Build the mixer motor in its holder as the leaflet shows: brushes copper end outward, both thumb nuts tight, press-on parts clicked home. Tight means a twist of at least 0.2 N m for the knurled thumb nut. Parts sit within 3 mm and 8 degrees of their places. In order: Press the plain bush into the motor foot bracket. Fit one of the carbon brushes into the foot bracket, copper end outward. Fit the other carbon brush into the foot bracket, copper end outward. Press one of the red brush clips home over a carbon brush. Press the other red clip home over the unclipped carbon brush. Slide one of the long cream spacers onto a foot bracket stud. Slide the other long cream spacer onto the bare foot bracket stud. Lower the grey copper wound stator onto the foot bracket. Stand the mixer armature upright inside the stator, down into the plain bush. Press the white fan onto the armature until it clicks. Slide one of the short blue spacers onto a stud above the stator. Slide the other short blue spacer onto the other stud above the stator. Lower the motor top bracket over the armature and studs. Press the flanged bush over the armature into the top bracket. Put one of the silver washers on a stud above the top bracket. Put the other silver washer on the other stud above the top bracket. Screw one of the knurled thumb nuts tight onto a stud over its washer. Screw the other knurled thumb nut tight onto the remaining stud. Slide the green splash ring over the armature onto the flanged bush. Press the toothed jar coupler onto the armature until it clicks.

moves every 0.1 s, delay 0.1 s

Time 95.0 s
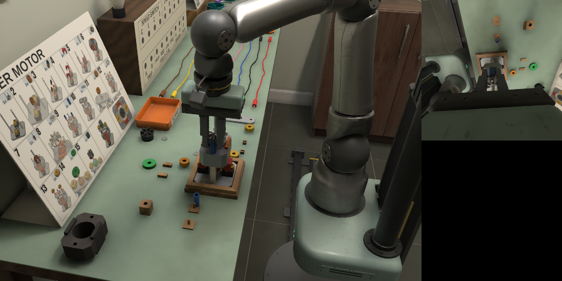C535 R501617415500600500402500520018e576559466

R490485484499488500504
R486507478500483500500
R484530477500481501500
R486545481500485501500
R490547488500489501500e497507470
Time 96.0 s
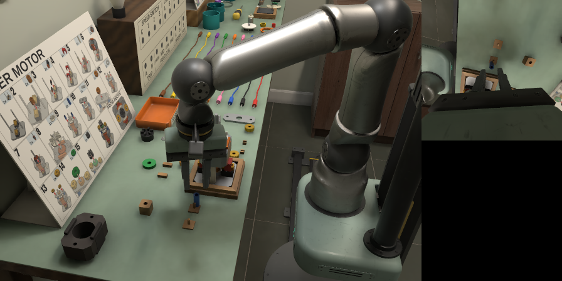C535 R492635403499600500401499486026e578562431

R500500500
R500502500
R500510500500499499500
R500517501
R500517500
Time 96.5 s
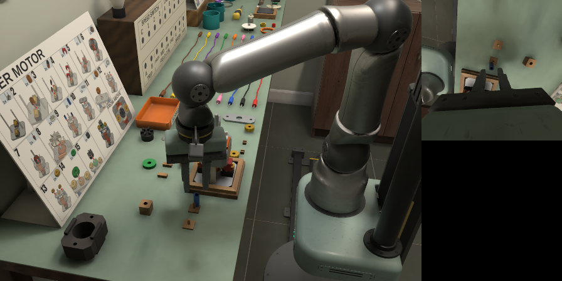C535 R492637403500600500401499485026e577562431

R500513500
R500507500
hold
hold
R500500500500500500482
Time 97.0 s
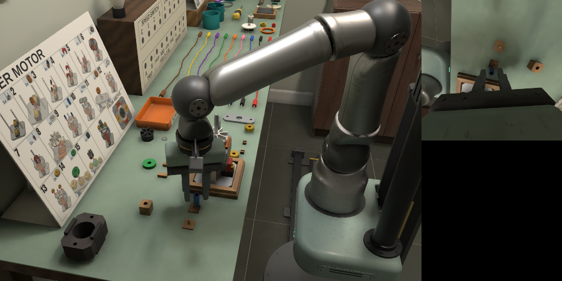C535 R492643403500600500401500485026e577563429

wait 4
R500500500500500500496
hold
hold
R500486500
R500469501500501500500e504497508
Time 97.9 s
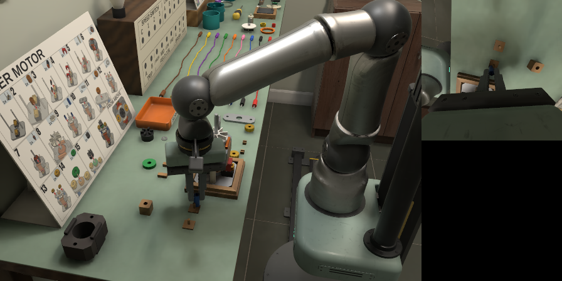C535 R492642403500600500401500485011e577563429

R502453504e505495513
R504443507500502500500
R506440515501505500500
R509443521501507499500
R513450530500510499500
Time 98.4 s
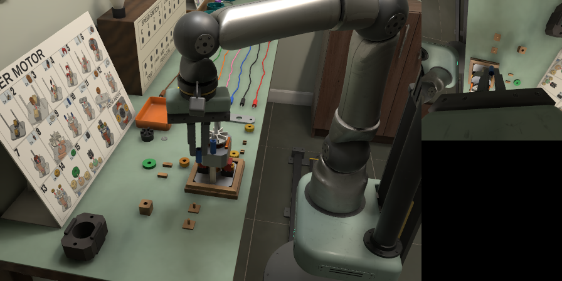C535 R494614408499600500400499491011e579559440

R515460539500513499500e492498571
R517478546500515499500e496503573
R520495549500516499500e506507567
R516511537500512500500
R508521518500506500500
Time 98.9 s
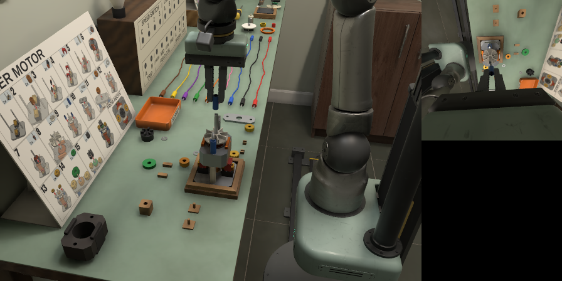C535 R503600431500600499401500516011e577560476

R503516506
R501505502
hold
hold
R500502500
R500505500
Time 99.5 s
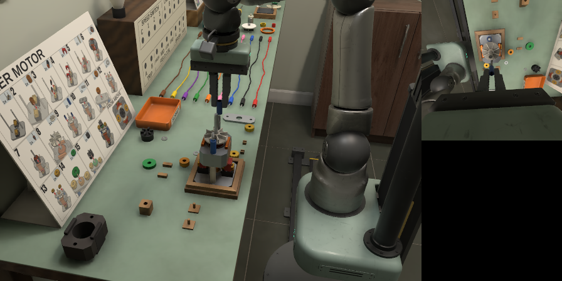C535 R504606433500600500402500519011e579561483

R500508500500501500500
R500512500
R500522500
R499529500e499502506
R500523500
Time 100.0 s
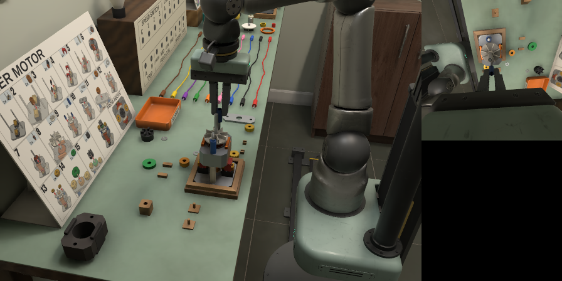C535 R504612433500600500402500520011e580561483

R500513500
R500506500
hold
hold
R500501500500500500514
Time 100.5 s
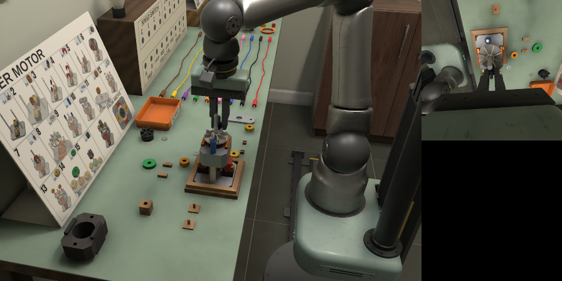C535 R504619433500600499402500520011e579562485

R500500500500500500507
hold
hold
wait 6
R500487500
R501475502500501500507
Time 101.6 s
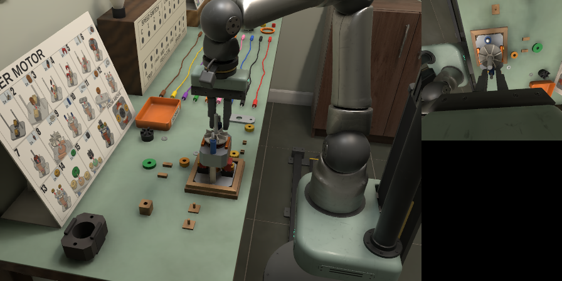C535 R504619433500600499402500520018e579562485

R504477513500511500500
R507486525500522500509
R509500534500529500500e517506518
R511513538500534499509e520507519
R511520539500535499500e524506515
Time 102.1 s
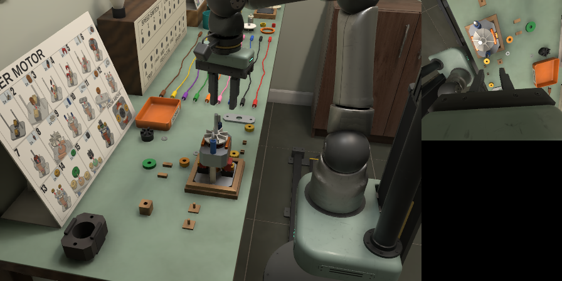C535 R507611443499600499412500548034e585563489

R511523539501534500507e525505511
R511524539501534500500e525505507
R511524538500534500500e525505503
R511526538500534500500e523504500
R511527538500533499500e521502497
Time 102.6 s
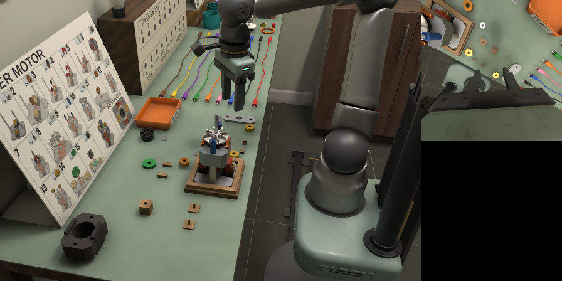C535 R513624465500600500461500592050e599566495

R511528536500532500500e518501494
R510529534501530500500e514500491
R508525526501522500500e508499492
R504520516500514500500
R502511508500507500500
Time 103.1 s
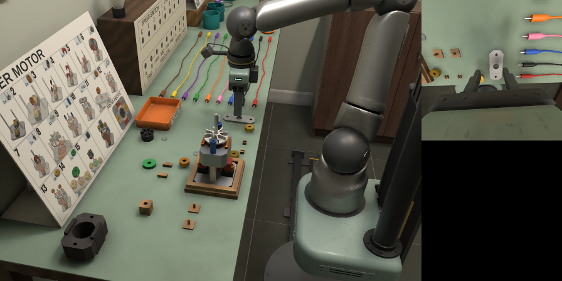C535 R518639484500600500517500598050e607567492

hold
hold
hold
R500507500
R500514500
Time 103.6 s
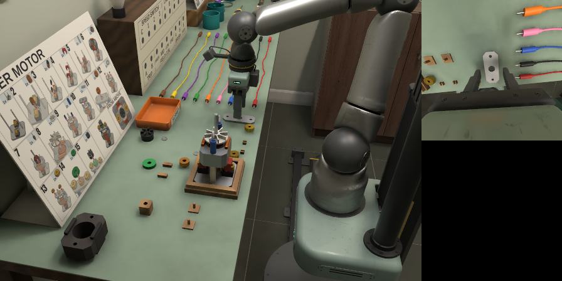C535 R519642486500600500523500597050e607566491

R500514499
R501510500
R501505500
R500501500
hold
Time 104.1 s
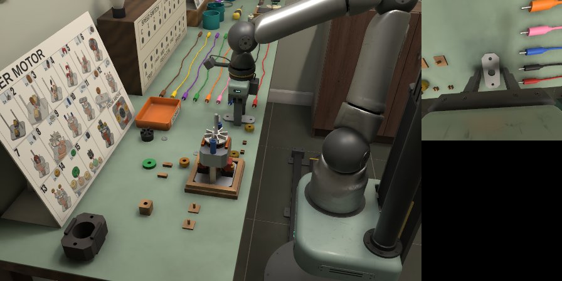C535 R519648486500600500523500597050e606566490

R500500500500500500477
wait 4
R500500500500500500490
hold
hold
R499488499500499500500
R498474496500497500500e505503506
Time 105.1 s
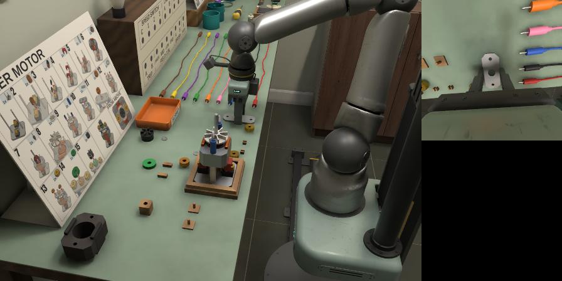C535 R519648486500600500523500597035e606566490

R497464488500491500500e503504509
R494458479500484500500e497502507
R492458471500479500500e490500505
R491463467500476500500
R490467465500474499500
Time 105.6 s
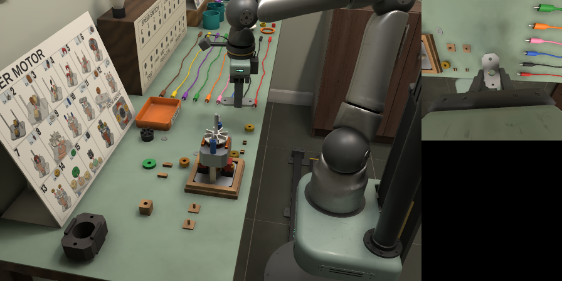C535 R517628477500600500501500600035e606567493

R490470463499472499500
R489473462499471500500e477495497
R489475461500471500500e476495494
R489478460500471500500e475493488
R489479460500470500500e477493484
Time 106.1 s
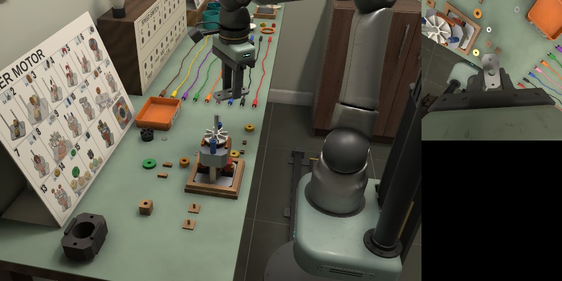C535 R511612456500600500449500586035e594564491

R489481460500469500500e478493479
R489484459500469500500e479493475
R488489458499469500500e481493472
R489494461499471500500
R492502471500478501500
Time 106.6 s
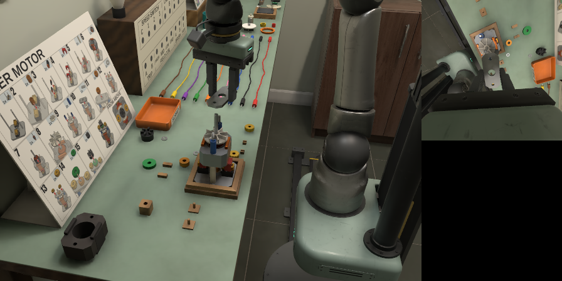C535 R505602433500600500409500542035e581560478

R495509483500487501500
R497507493500494500500
hold
R500500500
hold
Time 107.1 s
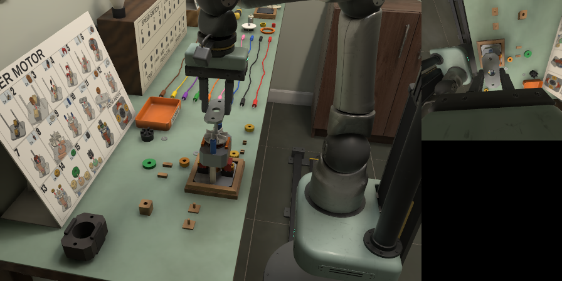C535 R503604424500600500402500520035e579559470

hold
R500502501
R500505501499500500500
R500510501
R500515501
R500515500
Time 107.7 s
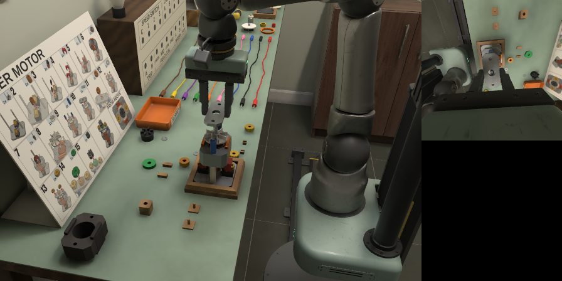C535 R503607425500600500402500520035e579559471

R500511500
R500508500
R500507500
R500507500
R500507500
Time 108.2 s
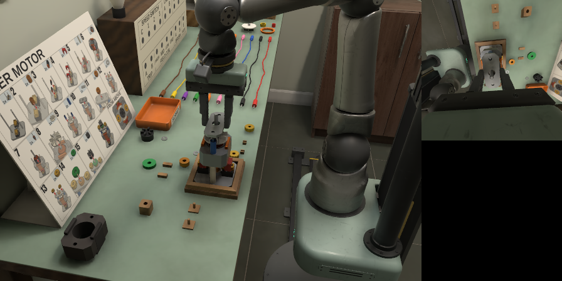C535 R503613425500600500402500520035e580559472

R500506500
R500506500
R500504500
hold
hold
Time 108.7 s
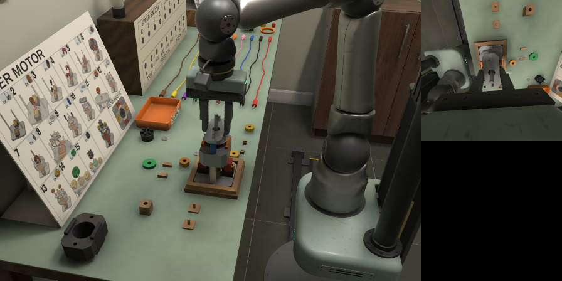C535 R503616425500600500402500520035e580559472

R500500500500500500514
R500500500500500500507
hold
hold
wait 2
R500488500500499500500e498501502
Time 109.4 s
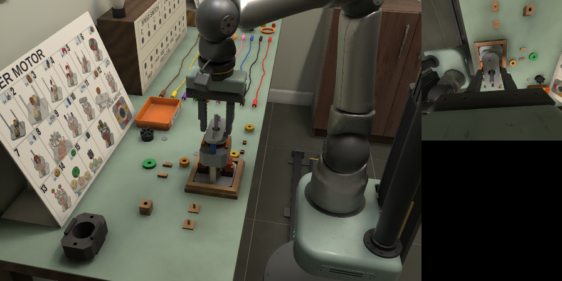C535 R503616425500600500402500520042e580559472

R498475501500497500503e497500500
R493469504500487500500
R486472508500475500494
R481489511500466500500
R479509513500461500493
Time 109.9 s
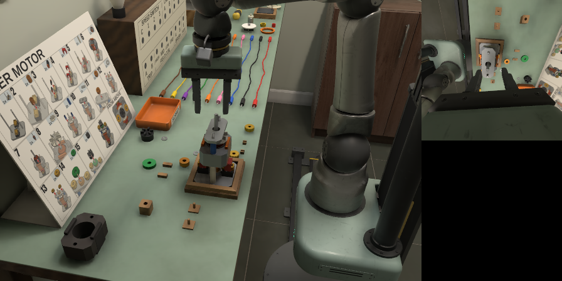C535 R499604427500600499400500499045e578558469

R479523512500461500500e496499479
R480531512500464501500e498500467
R482537511500467501500e499501455
R483542510501471501500
R485546508500475501500
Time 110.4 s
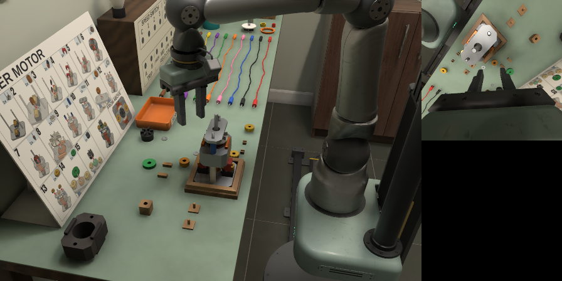C535 R488617433501600499424500435038e577558451

R489548507500481500500
R494540504500489501500
R497528501500495501500e495503489
R499515501
hold
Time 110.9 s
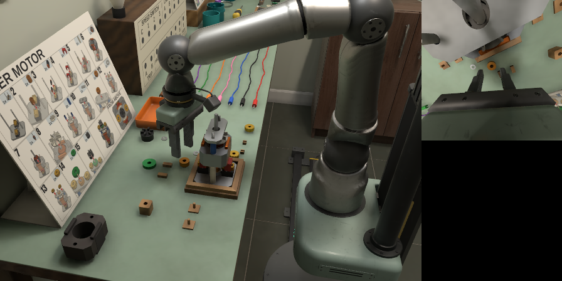C535 R483639436500600500447500415038e571561438

hold
hold
R500508500
R500515500500499500500
R500515500
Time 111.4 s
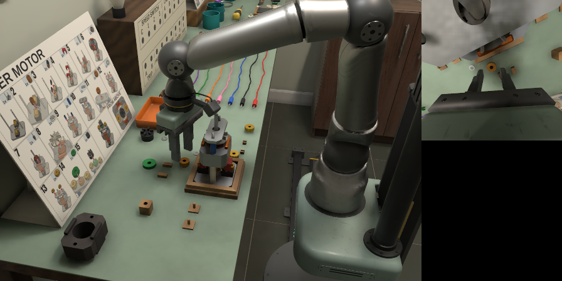C535 R483641436500600500447500415038e571561437

R500511501
hold
hold
R500500499500500500478
hold
